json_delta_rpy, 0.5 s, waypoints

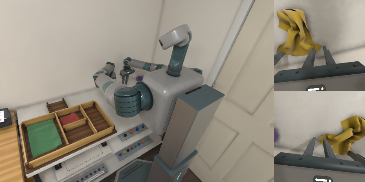R 768 -242 23, 7 1 -100, -10 100 0, 33. L 802 -60 20, 23 -4 -97, 18 98 0, 34. Base. Camera -319 550 855, 62 -56 -56, -60 -79 12

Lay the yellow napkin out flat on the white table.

{"right": {"position": {"x": 0.7, "y": 0.8, "z": -20.2}, "rotation": {"roll": 0.0, "pitch": -0.1, "yaw": 0.0}}, "left": {"position": {"x": 0.8, "y": -0.4, "z": -17.3}, "rotation": {"roll": 0.0, "pitch": -0.1, "yaw": 0.0}}, "base": {"forward": 0.0, "left": 0.1, "turn_left": 0.0}}
